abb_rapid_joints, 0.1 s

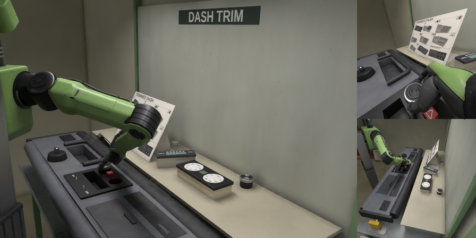R joints -48 78 129 -14 110, 346 -232 932, 10 63 -77, 99 -15 0, 35, tips 15 12 124, 15 80 126, 6 45 63, -10 43 56. Torso joints 755. Base. Camera -879 -794 1505, 94 19 -27, 20 -98 1
MoveAbsJ [-47.8,78.0,129.0,-14.1,110.0], vmax, fine, tool0;
g_MoveTo 35.2;
Set_thumb [14.8,12.1,124.5];
Set_index [14.9,79.9,125.6];
Set_middle [6.4,44.6,62.8];
Set_ring [-9.9,42.8,55.6];
Set_torso [754.5];
Set_base [0.0,0.0,0.0];

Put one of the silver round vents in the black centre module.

MoveAbsJ [-47.7,78.3,129.3,-14.4,110.3], vmax, fine, tool0;
g_MoveTo 19.7;
Set_thumb [16.1,33.8,121.3];
Set_index [17.0,58.3,122.2];
Set_middle [6.4,44.7,62.8];
Set_ring [-9.9,42.8,55.5];
Set_torso [747.4];
Set_base [-0.1,0.0,0.0];
